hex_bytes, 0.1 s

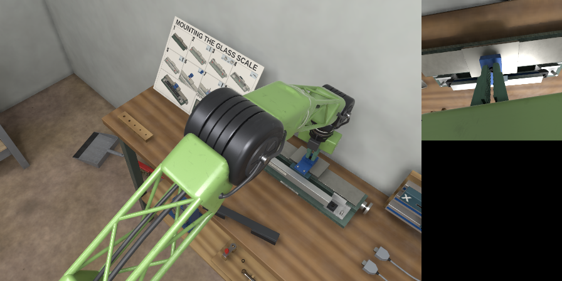R 322 895 640, 0 100 1, 80 0 -60, 8. Base. Camera 1851, 0 78 62, 100 0 0

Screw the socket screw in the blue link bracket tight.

80380B8017FF8029B2FFF800800800
